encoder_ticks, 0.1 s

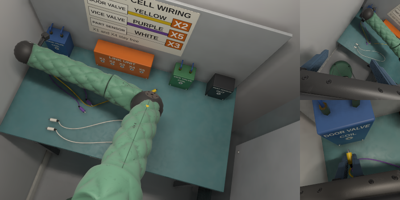R joints 34 39 -50 94 22 -87 83, 812 -338 67, 33 -32 -89, -69 -73 0, 13. L joints 171 -6 -146 145 31 -2 -16, 466 -28 528, 36 -24 -90, -36 -93 11, 110. Torso joints 934. Camera 132 -349 1106, 25 -27 -93, -49 -87 12
2429,2494,1484,3116,2303,1061,2998,13,3988,1985,392,3695,2397,2025,1866,110,934

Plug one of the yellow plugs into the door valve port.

2429,2498,1486,3112,2305,1067,2993,0,3989,1983,393,3694,2397,2025,1866,110,934
